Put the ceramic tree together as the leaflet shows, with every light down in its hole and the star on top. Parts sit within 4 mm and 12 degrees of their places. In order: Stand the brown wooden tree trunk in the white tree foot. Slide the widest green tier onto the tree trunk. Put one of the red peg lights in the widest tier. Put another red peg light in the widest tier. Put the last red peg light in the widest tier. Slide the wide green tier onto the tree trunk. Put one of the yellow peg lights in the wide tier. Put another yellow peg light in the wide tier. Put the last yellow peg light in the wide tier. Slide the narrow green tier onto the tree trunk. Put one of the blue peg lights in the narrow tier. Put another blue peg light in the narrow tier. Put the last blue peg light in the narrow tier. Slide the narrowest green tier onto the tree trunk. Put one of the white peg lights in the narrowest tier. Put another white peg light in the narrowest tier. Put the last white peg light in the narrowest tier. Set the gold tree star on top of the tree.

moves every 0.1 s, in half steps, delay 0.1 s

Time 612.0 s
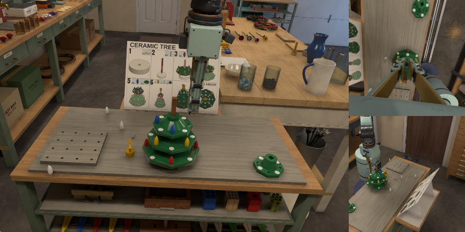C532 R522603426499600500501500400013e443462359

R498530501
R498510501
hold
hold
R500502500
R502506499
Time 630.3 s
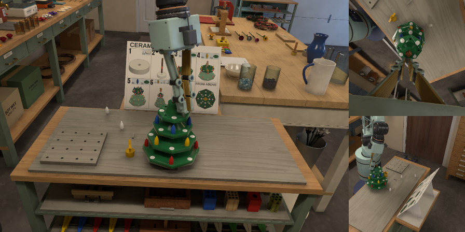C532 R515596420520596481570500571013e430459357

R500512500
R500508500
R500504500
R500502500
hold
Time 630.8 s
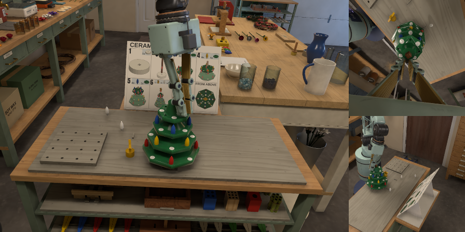C532 R515599420520596481570500571013e431459358

hold
R500500500500500500515
R500500500500500500513
hold
hold
hold
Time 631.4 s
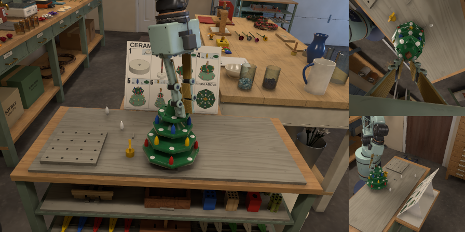C532 R515599420520596481570500571026e431459358

hold
R500490500
R499480498
R498460501
R501450506
R516458519501502502500
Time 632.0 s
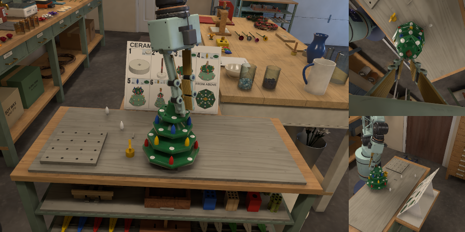C532 R515592420520596481570500571026e428458355

R537482535504504503500
R559514560505506506500
R565542577509506509505
R555572589512508510500
R534588586515508508500
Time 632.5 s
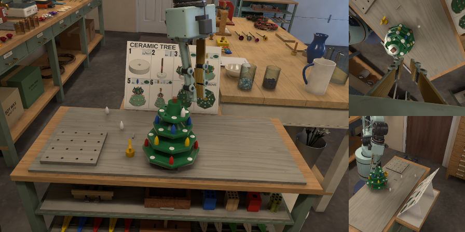C532 R527594434513598485573501568026e444465370

R502594586515508508500
R470592580515508508497
R439590579517508507500
R420588573517508507500
R422586559514506506500
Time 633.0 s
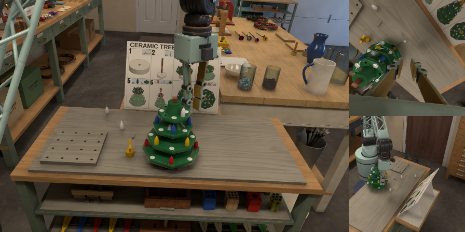C532 R520618456503600494579501562028e452473385

R437578540512504505500
R463552520
R483526506
hold
hold
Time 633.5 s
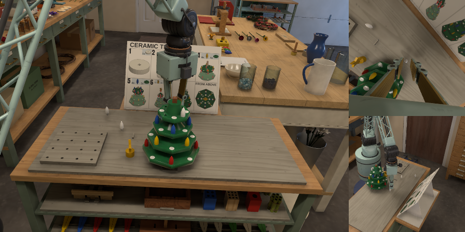C532 R509632463501600499580500560028e452475390

hold
hold
R497522499
R497542499
R498546501
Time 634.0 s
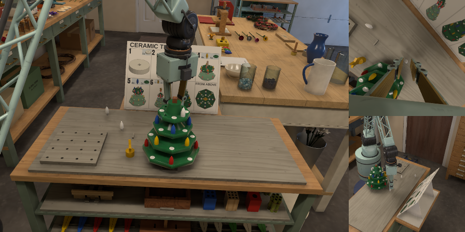C532 R509635463500600500580500560028e454476391

R497532499500500500481
R497518499
hold
R500500500
hold
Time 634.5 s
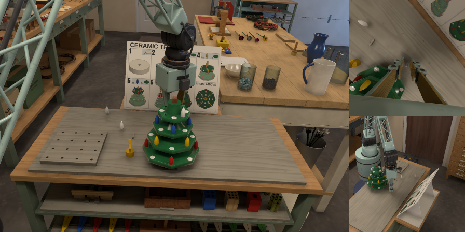C532 R508642463500600500580500560013e455478393

hold
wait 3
R500492500
R500480500
R500454500
R499428498
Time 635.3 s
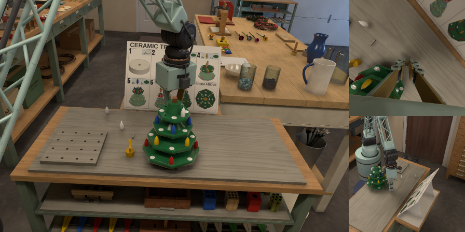C532 R508639463500600500580500560012e453476391

R499406498
R502398499
R503396492
R500398482499498503500
R489398459499492503500
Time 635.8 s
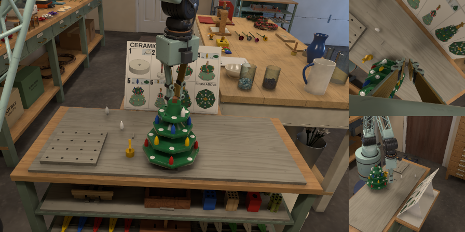C532 R509613461501600500580499560012e444468378

R475402432498488501500
R465424408498486501500
R463452398496484502500
R471478414495486503500
R481492438495492503500
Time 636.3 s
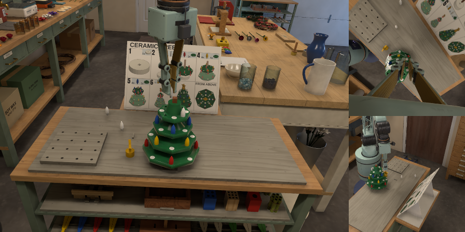C532 R501593440501600502572497569012e429459356

R493502468495496503500
R498504487
R500512500
R500516500
R500512500
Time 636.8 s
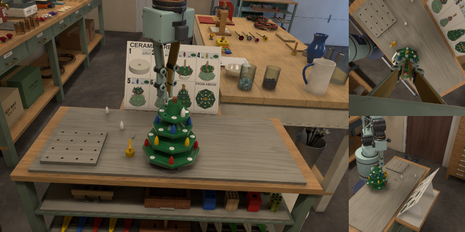C532 R500594434500600500570500571012e429458355

hold
hold
hold
R500502500
R501506502
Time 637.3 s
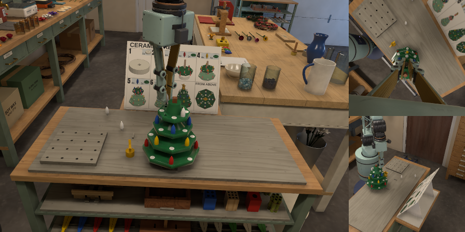C532 R500595434500600500570500571012e429458355

R501510502
R498510501
R498510501
R500512500
R500512500
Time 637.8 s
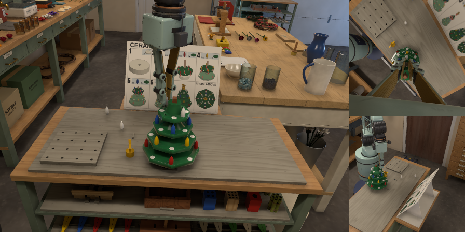C532 R500598434500600500570500571012e430459356

R502510499
R502506499
hold
hold
R500500500499500498514
R500500500499500498513
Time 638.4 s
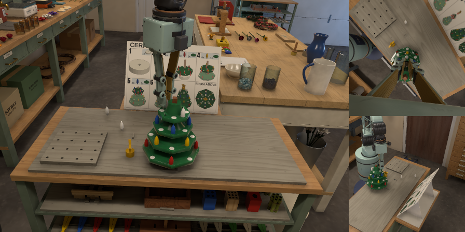C532 R500599434500600500570500571012e430459356

hold
hold
hold
hold
R500490500
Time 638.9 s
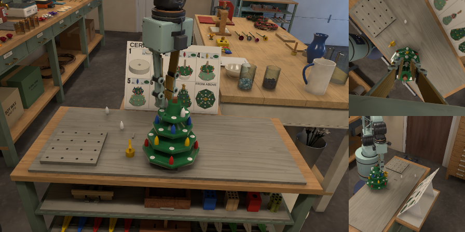C532 R500599434501600500570500571026e430459356

R497480504
R484468517500506500500
R465464537500514500500
R439476562498522501500
R420494582499528503505
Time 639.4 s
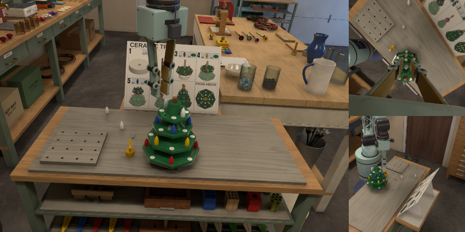C532 R492592442501600500577499564026e426458356

R411508591501530502500
R407518586501532502500
R407538586504532503500
R408562590504532504497
R407580591504532504500
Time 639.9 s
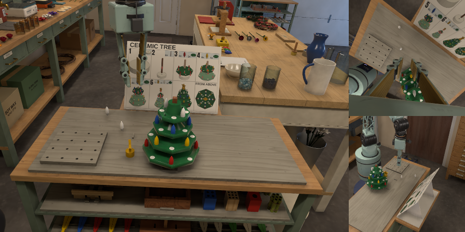C532 R467599465502600498592499538031e423461370

R407590595504532504500
R409596592504532504500
R417600586506530504500
R433594567506524504500
R451580545506516504500
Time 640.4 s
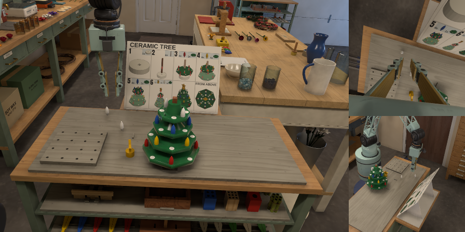C532 R444625488502600497599498511028e420471397

R473554522506510504500
R490528507
R499510498
hold
hold
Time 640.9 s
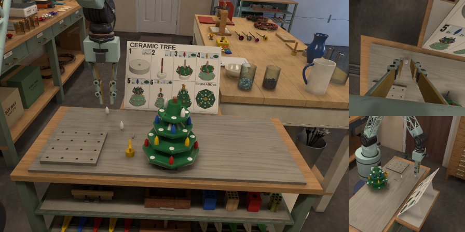C532 R441632490501600499600499506028e420473401

hold
R500522500
R500540500
R500544500
R499532498500500500481
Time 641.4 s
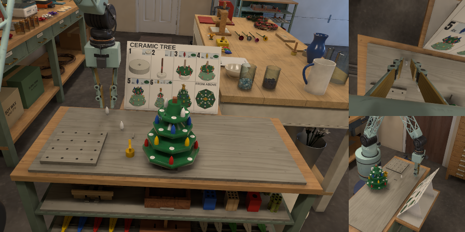C532 R441639490500600499600500507028e421475405

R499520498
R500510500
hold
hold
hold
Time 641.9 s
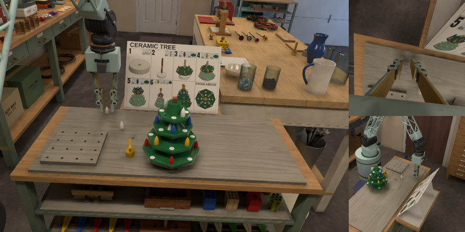C532 R441642490500600500600500507022e422476406

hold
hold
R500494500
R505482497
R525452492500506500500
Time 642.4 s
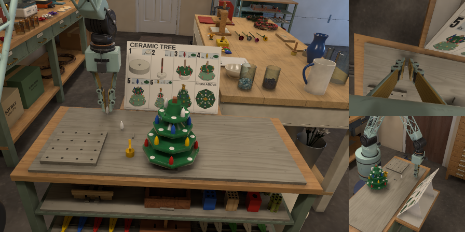C532 R441640490500600500600500507013e422476405

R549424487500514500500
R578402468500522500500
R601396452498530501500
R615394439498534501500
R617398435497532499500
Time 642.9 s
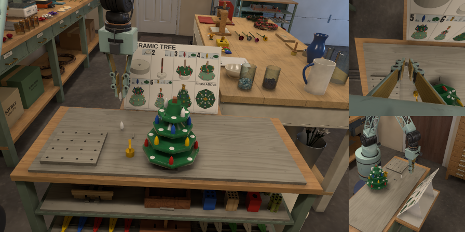C532 R463615481498600502599502484013e427467386

R613400431496532497500
R607406427494534496500
R601426421494534496500
R599450420494534496500
R596476414494534496500
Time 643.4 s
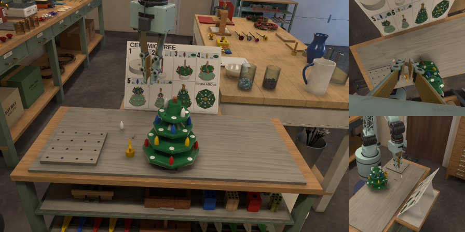C532 R492593461498600502589502455013e432462369

R592490412496534496500
R585500406496532497500
R574504405496530497500
R555506421496526496500
R534500443496518496500
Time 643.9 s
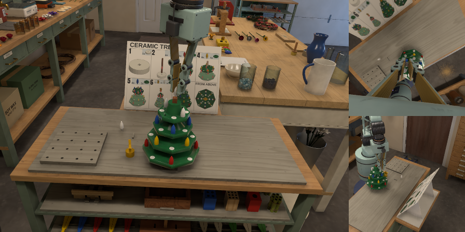C532 R513592438498600502573503432013e437461359

R519502471494510496500
R508506489
R503514501
R502518499
hold
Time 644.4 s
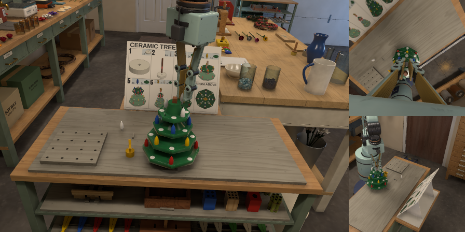C532 R515594434500600499570500428013e438461359

R500506500
R500500500502500499500
hold
hold
hold
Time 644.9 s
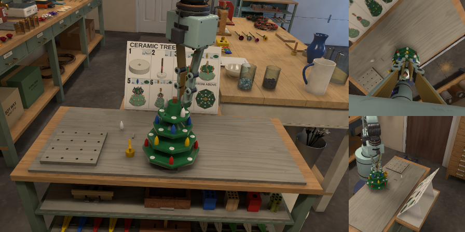C532 R516595434500600500570500428013e438461359

R501502502
R502504504
R502508504
R499510503
R498512501
R499512498
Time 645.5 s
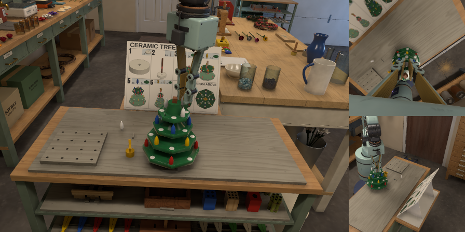C532 R516597434500600500570500428013e439461360

R503512496
R503510496
hold
hold
R500500500
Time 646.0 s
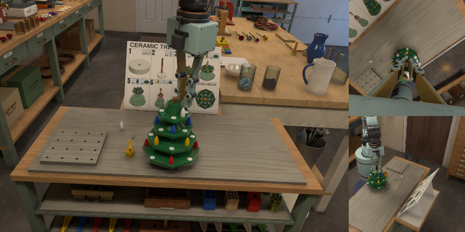C532 R516599434500600500570500428013e439462361

hold
R500500500500500500515
R500500500500500500513
hold
hold
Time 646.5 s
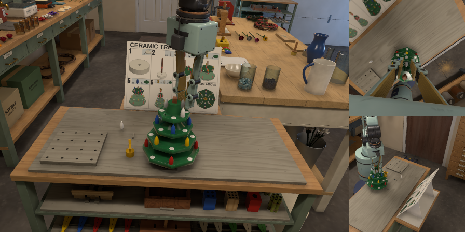C532 R516599434500600500570500428027e439462361

hold
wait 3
R500490500
R498478501
R501458502
R501446506
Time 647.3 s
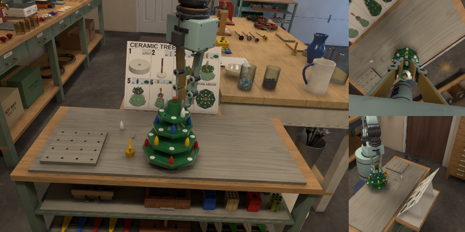C532 R516594434500600500570500428026e438461359

R487456520
R469480537
R442510562
R418536578498500501505
R404564577
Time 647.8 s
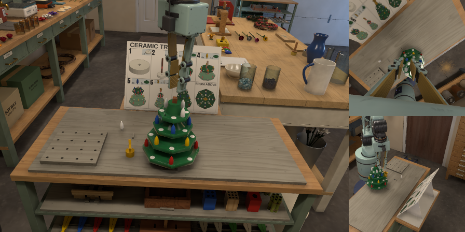C532 R504592446501600499570499428026e434461363

R399586566
R396594556
R395594550505500502497
R389592533
R385590517
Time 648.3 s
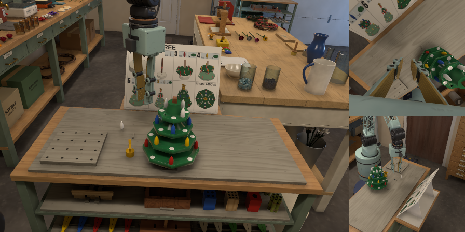C532 R476616460502600498570497428030e429464376

R402582504
R428570498
R461548497
R484526499
hold
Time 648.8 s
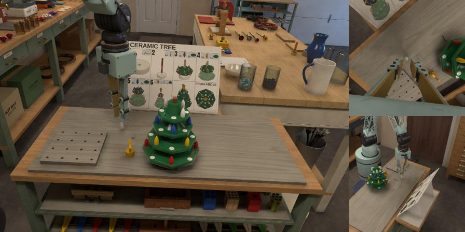C532 R459632460502600499570498428028e426465382

hold
hold
R500500500501500502500
hold
R500504500
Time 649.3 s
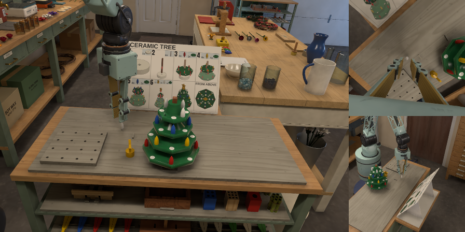C532 R459632460500600500570500428028e427465382

R499522498
R498540496
R497544499
R498534501500500500481
R498518501
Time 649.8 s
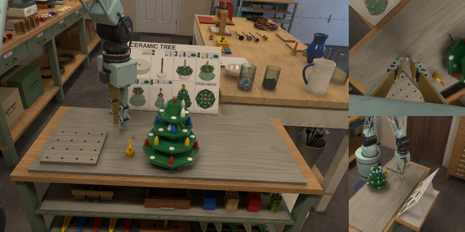C532 R459641460500600500570500428028e429468388

R499506498
hold
hold
hold
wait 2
R500494500
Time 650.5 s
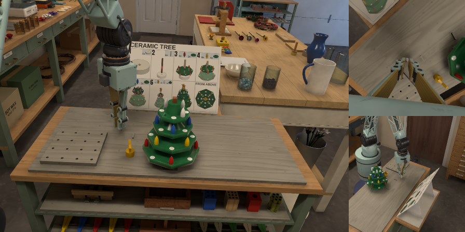C532 R459641460500600500570500428013e429468388

R503482496
R512456483
R529430468
R549412446
R566406430
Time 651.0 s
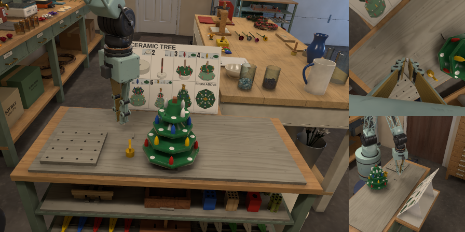C532 R465627453500600501570501428013e427463374

R575402418
R580402413
R578402414
R575398418
R574398419
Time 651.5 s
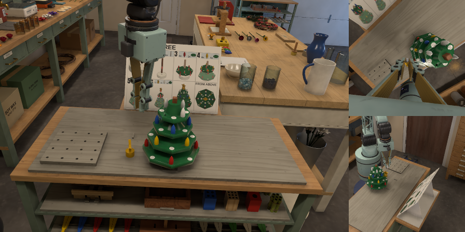C532 R485600431499600503570503428013e422457349

R572406424
R557438440
R539478463
R521522483
R509548491
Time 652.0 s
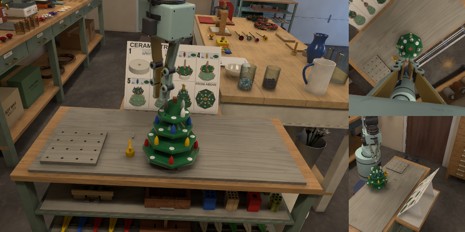C532 R499588418499600501570501428013e421456343

R504546498
R503528501
hold
hold
R499500498
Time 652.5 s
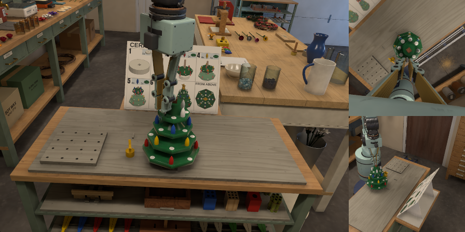C532 R499595418500600500570500428013e423456345

hold
hold
R501502502
R504504503
R503506501
R502508499
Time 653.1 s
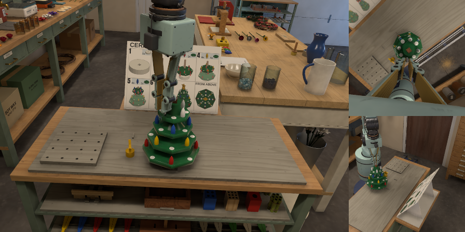C532 R500595418500600500570500428013e424456346

R500508500
R501508502
R501510502
R501510502
R500508500
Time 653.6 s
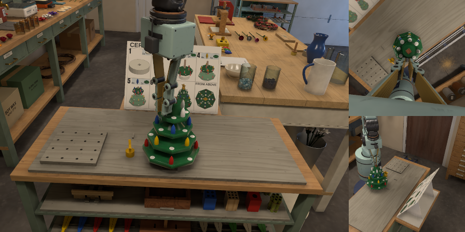C532 R500598418500600500570500428013e425457347

R500508500
hold
hold
hold
R501500502500500500514
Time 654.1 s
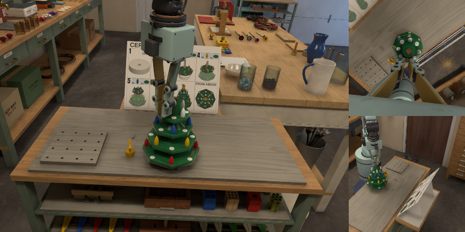C532 R500599418500600500570500428013e425457347

R500500500500500500513
R500500500
hold
hold
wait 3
R500490500
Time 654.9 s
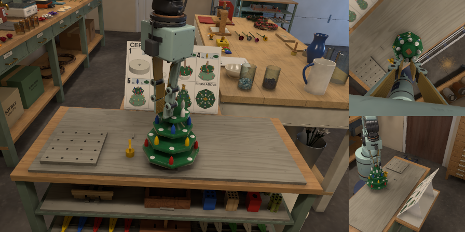C532 R500599418500600500570500428026e425457347

R499478498
R493468490500496500500
R484470481500486500500
R479492475500466500500
R473524478498448501496
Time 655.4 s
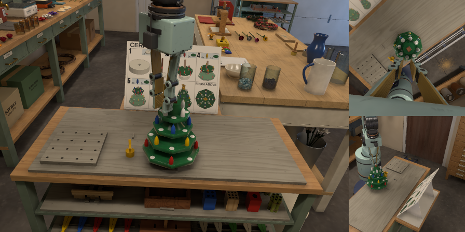C532 R498593416500600500575500434026e420455342

R457560490498436501500
R434582502498428501500
R410594511500426500500
R402596522500430500500
R427586545501444502500
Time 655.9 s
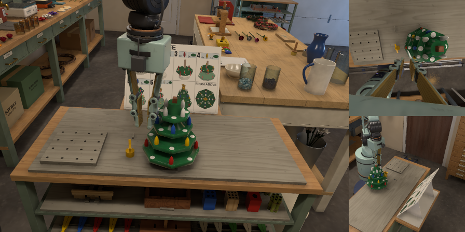C532 R481612415501600499600499492022e419456346

R463574565504460503500
R489552550503478505500
R496526520504492504500
R501508506
hold
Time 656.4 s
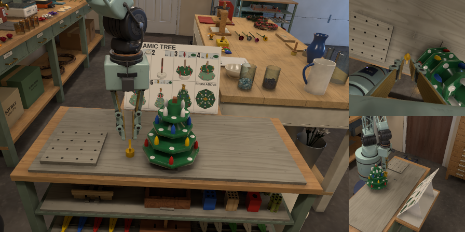C532 R473627425500600499598500518022e425458358

hold
hold
R501512502500500500500
R502524504
R502538504
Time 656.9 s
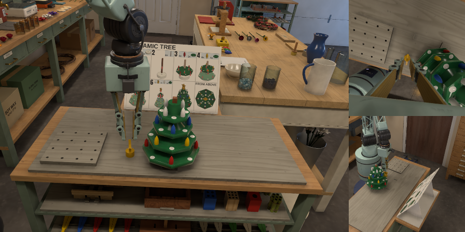C532 R473629425500600500598500518022e427459359

R500542500
R500536500
R498522501502500499478
R498510501
R500506500
